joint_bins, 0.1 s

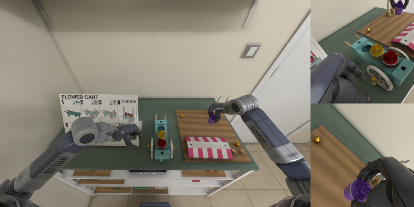R joints 65 62 -70 95 47 -75 16, 546 -347 116, 1 -9 -100, 100 3 0, 38, tips 15 19 124, 24 72 125, 6 71 125, -10 42 56, -22 42 51. L joints 66 55 -82 126 65 -72 35, 374 81 137, -18 -36 -91, -90 43 0, 14, tips 15 -26 124, 15 -68 126, 7 -44 74, -10 -40 66, -22 -40 59. Torso joints 538. Base. Head 0 41. Camera 117 -1 607, 75 0 -66, 0 -100 0

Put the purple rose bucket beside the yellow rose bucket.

127 133 129 129 135 127 126 62 128 128 128 128 128 128 128 128 128 128 129 127 128 128 128 128 128 127 128 128 128 128 39 128 128 128 128 128 128 128 128 128 128 128 128 128 128 128 129 128 128 128 128 128
